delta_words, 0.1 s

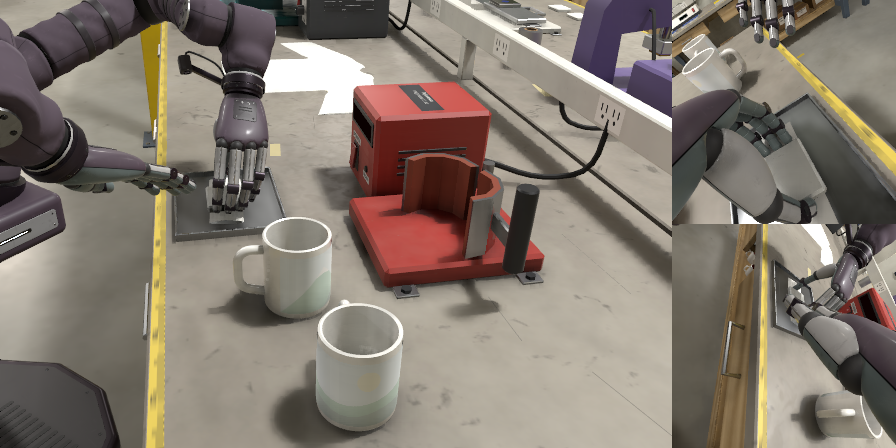R -235 412 629, 19 98 -4, 25 -1 97, 32, tips 61 118 83, 27 159 110, 4 170 116, -18 162 111, -41 136 96. L -161 465 888, -16 98 -6, -15 4 99, 65, tips 17 -1 140, 21 -81 141, 4 -80 141, -12 -79 136, -27 -75 121. Camera 1366, 1 50 87, 100 -3 0

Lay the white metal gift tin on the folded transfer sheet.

R right 0i500500501m500500501r500500500l500500500 L right 0 close 2t500501500i500499500m500499500r500499500l500499500
